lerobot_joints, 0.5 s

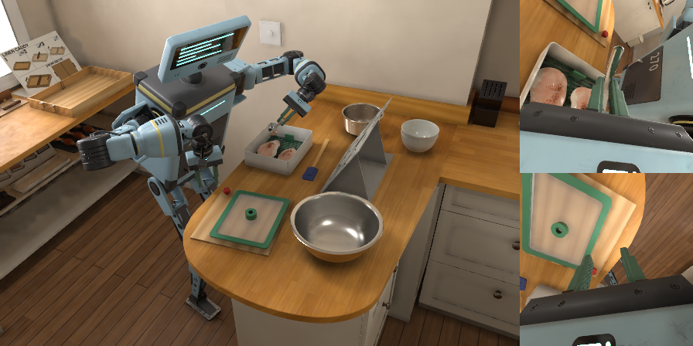R joints 150 58 -113 128 114 -87 100, 358 -248 194, 0 0 -100, -55 -83 0, 46. L joints 97 79 -72 124 -36 70 -23, 327 214 194, -24 -82 -53, -76 -18 62, 10. Torso joints 458. Base. Camera 1292 -1057 1107, -53 61 -59, 78 62 -6
{"right_j1.pos": 150.1, "right_j2.pos": 57.6, "right_j3.pos": -112.9, "right_j4.pos": 128.3, "right_j5.pos": 113.6, "right_j6.pos": -86.7, "right_j7.pos": 99.5, "right_grip.pos": 42, "left_j1.pos": 96.8, "left_j2.pos": 79.4, "left_j3.pos": -72.0, "left_j4.pos": 123.7, "left_j5.pos": -36.2, "left_j6.pos": 69.9, "left_j7.pos": -22.6, "left_grip.pos": 9, "t1.pos": 458.2, "forward.pos": 0.0, "left.pos": 0.0, "turn_left.pos": 0.0}

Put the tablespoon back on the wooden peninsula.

{"right_j1.pos": 150.3, "right_j2.pos": 57.6, "right_j3.pos": -112.7, "right_j4.pos": 128.3, "right_j5.pos": 113.8, "right_j6.pos": -86.9, "right_j7.pos": 99.5, "right_grip.pos": 42, "left_j1.pos": 112.1, "left_j2.pos": 69.6, "left_j3.pos": -73.6, "left_j4.pos": 126.5, "left_j5.pos": -52.5, "left_j6.pos": 75.0, "left_j7.pos": 7.9, "left_grip.pos": 0, "t1.pos": 457.2, "forward.pos": 0.0, "left.pos": -0.1, "turn_left.pos": 0.0}
